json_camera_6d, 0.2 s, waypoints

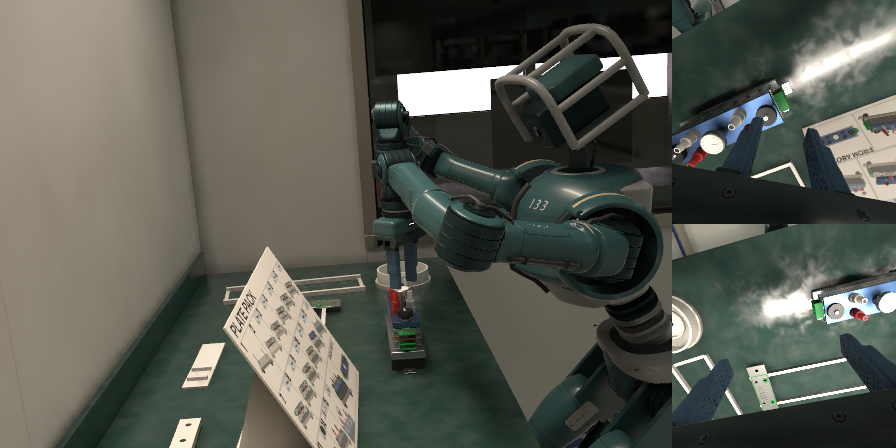R 130 -31 1612, 8 97 21, -1 22 -98, 110. L 125 101 1355, 8 97 21, -61 22 -76, 42. Base. Camera 1365, -8 -97 -21
{"right": {"position": [0.130, -0.031, 1.612], "rotation": [0.997, -0.074, -0.031, -0.014, 0.216, -0.976], "gripper": 0.110}, "left": {"position": [0.125, 0.101, 1.355], "rotation": [0.785, 0.072, -0.615, -0.614, 0.216, -0.759], "gripper": 0.042}, "base": [0.000, 0.000, 0.000]}

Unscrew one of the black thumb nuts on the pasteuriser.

{"right": {"position": [0.130, -0.030, 1.612], "rotation": [0.997, -0.074, -0.031, -0.014, 0.216, -0.976], "gripper": 0.110}, "left": {"position": [0.127, 0.109, 1.366], "rotation": [0.679, 0.105, -0.726, -0.730, 0.202, -0.653], "gripper": 0.042}, "base": [0.000, 0.000, 0.000]}
